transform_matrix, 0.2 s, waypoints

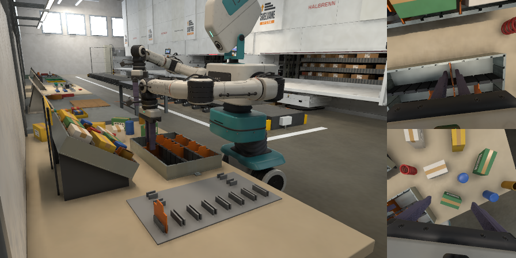R 412 -367 1037, 0 0 -100, -50 -87 0, 128. L 456 -24 894, 0 0 -100, 12 -99 0, 24. Base. Camera 747 1058 1259, -40 -88 -25, -91 41 1
right matrix: 0.869 -0.496 -0.001 0.412 -0.496 -0.869 -0.002 -0.367 0.001 0.002 -1.000 1.037; gripper: 0.128
left matrix: 0.993 0.120 0.000 0.456 0.120 -0.993 0.000 -0.024 0.000 0.000 -1.000 0.894; gripper: 0.024
base: 0.000 0.000 0.000

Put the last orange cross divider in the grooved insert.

right matrix: 0.869 -0.496 0.000 0.412 -0.496 -0.869 -0.002 -0.367 0.001 0.002 -1.000 1.037
left matrix: 0.993 0.120 0.000 0.456 0.120 -0.993 0.000 -0.024 0.000 0.000 -1.000 0.908
